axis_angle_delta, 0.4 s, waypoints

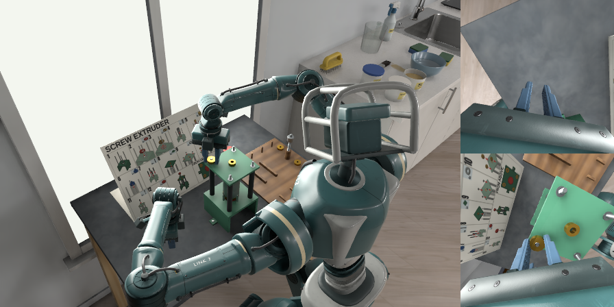R 428 117 252, 0 -1 -100, -81 -59 0, 27. L 352 340 84, 1 0 -100, 84 -54 1, 22. Base. Camera -268 654 1090, 55 -49 -68, -65 -76 2

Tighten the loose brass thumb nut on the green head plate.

right position: 0.0 0.0 0.0; rotation: 0.00 -0.01 -1.00 37.6; gripper: 0.0
left position: 0.0 0.0 0.0
base: 0.0 0.0 0.0
